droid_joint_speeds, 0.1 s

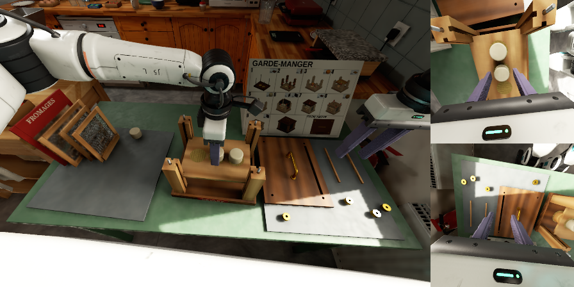R joints 85 68 -76 111 92 -99 41, 415 -329 198, 1 1 -100, -4 100 1, 50. L joints 97 18 -101 99 -85 80 -11, 423 32 136, 0 0 -100, -100 1 0, 62. Torso joints 406. Base. Head 6 53. Camera 144 7 547, 60 6 -80, 10 -99 0

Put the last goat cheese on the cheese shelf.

[0.01, -0.01, 0.00, 0.00, 0.00, -0.01, 0.01, 0.61, 0.10, 0.34, 0.06, 0.22, 0.07, 0.10, -0.12, 0.49, 0.000, 0.000, 0.000, 0.00, 0.00, 0.00]
